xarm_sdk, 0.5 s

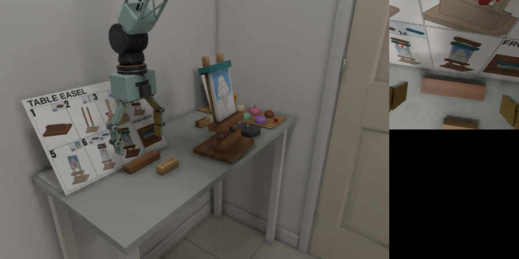R 937 -17 83, -1 0 -100, 1 -100 0, 161. Camera 254 526 486, 59 -71 -39, -78 -63 -2
arm.set_servo_cartesian([937.3, -17.1, 83.2, 179.8, 0.6, 0.6])
arm.set_gripper_position(777)

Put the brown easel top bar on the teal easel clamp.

arm.set_servo_cartesian([936.5, -15.8, 66.2, 180.1, 0.2, 0.6])
arm.set_gripper_position(754)
